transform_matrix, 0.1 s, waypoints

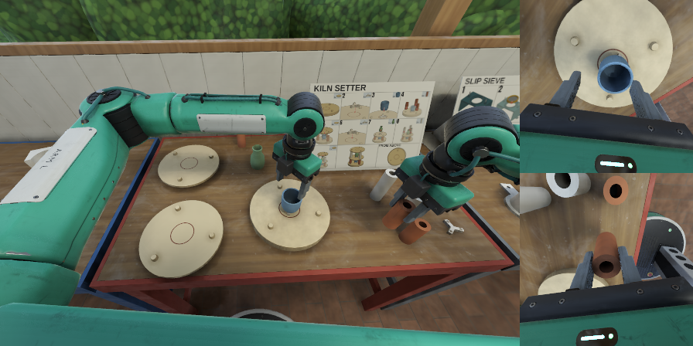R 397 -316 959, 0 0 -100, -95 -32 0, 35. L 473 -62 941, 0 1 -100, -74 -67 -1, 72. Base. Camera 134 2 1344, 68 4 -73, 6 -100 0
right matrix: 0.323 -0.946 0.001 0.397 -0.946 -0.323 0.003 -0.316 -0.003 -0.002 -1.000 0.959; gripper: 0.035
left matrix: 0.673 -0.739 0.004 0.473 -0.739 -0.673 0.007 -0.062 -0.002 -0.008 -1.000 0.941; gripper: 0.072
base: 0.000 0.000 0.000

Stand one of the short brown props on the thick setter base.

right matrix: 0.329 -0.944 0.003 0.397 -0.944 -0.329 0.005 -0.306 -0.004 -0.005 -1.000 0.989; gripper: 0.000
left matrix: 0.677 -0.736 0.006 0.521 -0.736 -0.677 0.000 -0.029 0.004 -0.005 -1.000 0.951; gripper: 0.054
